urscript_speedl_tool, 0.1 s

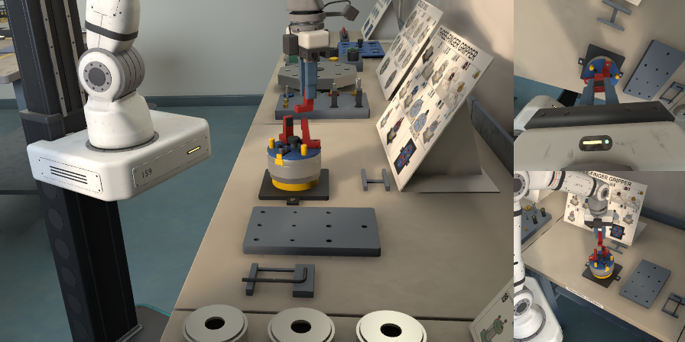R 88 270 1033, 0 100 0, 30 0 -96, 17. Base. Camera 468, -2 39 92, 100 5 0

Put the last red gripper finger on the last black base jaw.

speedl(in_tool([-0.114, 0.022, 0.000, -0.06, -0.03, -1.11]), a=5)
rq_move(236)
set_base([0.000, 0.000, 0.00])
